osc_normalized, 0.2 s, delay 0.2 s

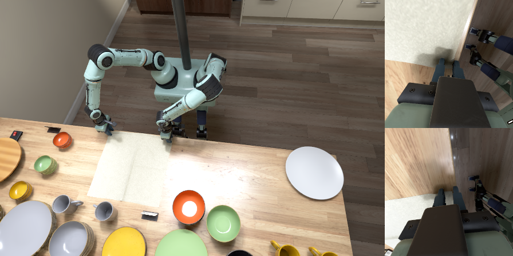R 317 -420 13, 0 0 -100, -100 0 0, 22. L 319 -48 13, 1 0 -100, -100 0 -1, 23. Camera 842 243 1143, -47 -13 -87, -16 99 -6

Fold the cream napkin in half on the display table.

[0.002, 0.003, 0.000, -0.001, -0.008, 0.000, 0.99, 0.002, 0.001, 0.004, 0.001, 0.009, -0.001, 0.73]
